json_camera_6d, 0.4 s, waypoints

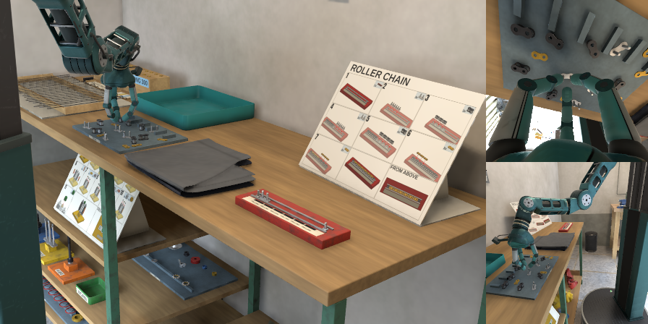R -364 -135 1860, -3 94 33, 49 30 -82, 16, tips 0 -17 152, 14 8 153, -14 8 152. Base. Camera 551, 3 -94 -33
{"arm": {"position": [-0.364, -0.135, 1.860], "rotation": [0.871, -0.137, 0.471, 0.490, 0.301, -0.818], "gripper": 0.016, "thumb": [0.000, -0.017, 0.152], "index": [0.014, 0.008, 0.153], "middle": [-0.014, 0.008, 0.152]}, "base": [0.000, 0.000, 0.000]}

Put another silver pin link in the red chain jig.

{"arm": {"position": [-0.367, -0.111, 1.867], "rotation": [0.871, -0.136, 0.471, 0.489, 0.302, -0.818], "gripper": 0.016, "thumb": [0.000, -0.017, 0.153], "index": [0.014, 0.008, 0.153], "middle": [-0.014, 0.008, 0.153]}, "base": [0.000, 0.000, 0.000]}
